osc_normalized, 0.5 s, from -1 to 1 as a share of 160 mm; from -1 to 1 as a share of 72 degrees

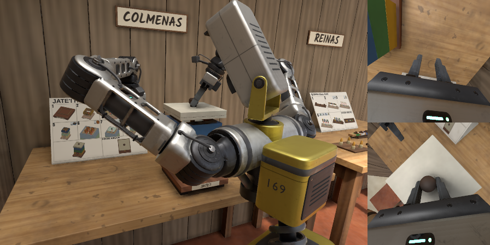R 351 -22 1146, 35 36 -86, 71 -70 0, 35. L 440 201 1062, 0 -1 -100, 25 97 -1, 34. Base. Camera -301 548 1292, 75 -61 -25, -62 -79 4

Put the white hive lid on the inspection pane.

[0.010, 0.000, -0.053, 0.000, 0.000, 0.000, 0.54, 0.000, 0.000, 0.000, 0.000, 0.000, 0.000, 0.39, 0.000, 0.000, 0.000]
